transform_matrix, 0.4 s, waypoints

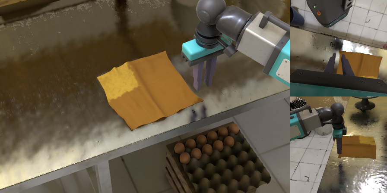R 184 560 885, 0 0 -100, -77 64 0, 24. Camera -727 351 1912, 60 25 -76, 38 -93 -1
matrix: -0.643 -0.766 -0.003 0.184 -0.766 0.643 0.000 0.560 0.002 0.002 -1.000 0.885; gripper: 0.024

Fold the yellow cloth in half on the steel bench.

matrix: -0.516 -0.856 -0.012 0.182 -0.856 0.516 0.013 0.569 -0.005 0.017 -1.000 0.830
